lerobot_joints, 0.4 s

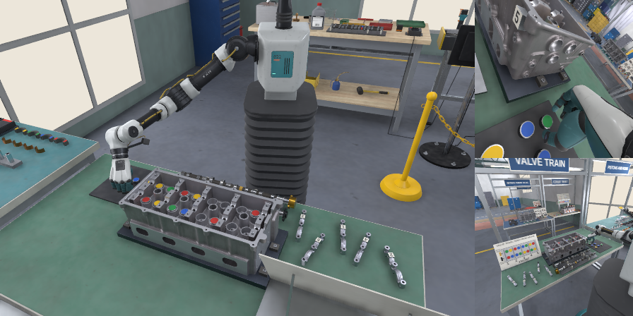R joints 17 52 66 73 -61 -43, 459 -571 37, 0 0 -100, 95 30 0, 24, tips 15 19 124, 15 74 125, 7 44 74, -10 40 66, -21 39 59. Torso joints 365. Base. Camera 1368 -18 853, -82 -11 -57, -12 99 -3
{"j1.pos": 17.4, "j2.pos": 51.5, "j3.pos": 65.6, "j4.pos": 73.0, "j5.pos": -61.0, "j6.pos": -42.8, "grip.pos": 25, "thumb_x.pos": 14.9, "thumb_y.pos": 19.4, "thumb_z.pos": 124.1, "index_x.pos": 14.9, "index_y.pos": 73.7, "index_z.pos": 125.5, "middle_x.pos": 6.6, "middle_y.pos": 43.6, "middle_z.pos": 74.0, "ring_x.pos": -10.2, "ring_y.pos": 40.1, "ring_z.pos": 66.0, "little_x.pos": -21.4, "little_y.pos": 38.9, "little_z.pos": 59.5, "t1.pos": 365.4, "forward.pos": 0.0, "left.pos": 0.0, "turn_left.pos": 0.0}

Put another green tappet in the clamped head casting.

{"j1.pos": 19.4, "j2.pos": 49.3, "j3.pos": 61.4, "j4.pos": 71.9, "j5.pos": -60.5, "j6.pos": -46.1, "grip.pos": 25, "thumb_x.pos": 14.8, "thumb_y.pos": 19.5, "thumb_z.pos": 124.1, "index_x.pos": 14.8, "index_y.pos": 73.4, "index_z.pos": 125.5, "middle_x.pos": 6.6, "middle_y.pos": 43.7, "middle_z.pos": 74.2, "ring_x.pos": -10.3, "ring_y.pos": 40.0, "ring_z.pos": 65.9, "little_x.pos": -21.0, "little_y.pos": 38.9, "little_z.pos": 59.6, "t1.pos": 365.3, "forward.pos": 0.0, "left.pos": 0.1, "turn_left.pos": 0.0}
